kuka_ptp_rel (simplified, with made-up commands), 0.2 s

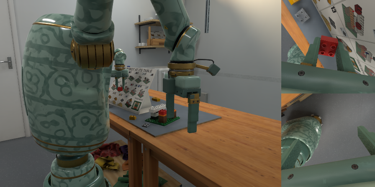R joints 14 138 -23 144 125 -50 46, 294 -373 205, 0 0 -100, 0 -100 0, 110. L joints 98 106 -95 124 -125 100 -123, 312 492 150, 0 1 -100, 94 -34 0, 30. Torso joints 256. Base. Camera 39 -845 386, 29 94 -20, 95 -30 -1

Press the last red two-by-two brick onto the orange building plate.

L: PTP_REL {A1 -0.98, A2 -5.12, A3 0.82, A4 3.27, A5 -0.34, A6 -0.34, A7 3.44}
L: GRIP(20.5)
